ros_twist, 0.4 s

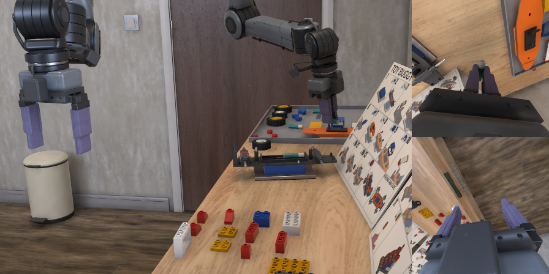R 359 -523 984, 0 0 -100, -94 -34 0, 94. L 341 284 871, 0 19 -98, -1 98 19, 13. Base. Camera 1164 -918 1207, -72 65 -25, 68 73 -5

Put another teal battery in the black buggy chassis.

right_twist: {linear: {x: 0.000, y: 0.000, z: 0.000}, angular: {x: 0.00, y: 0.00, z: 0.00}}
right_gripper: {position: 0.094}
left_twist: {linear: {x: 0.054, y: -0.280, z: -0.012}, angular: {x: 0.08, y: 0.03, z: 1.30}}
left_gripper: {position: 0.006}
cmd_vel: {linear: {x: 0.000, y: 0.000}, angular: {z: 0.000}}
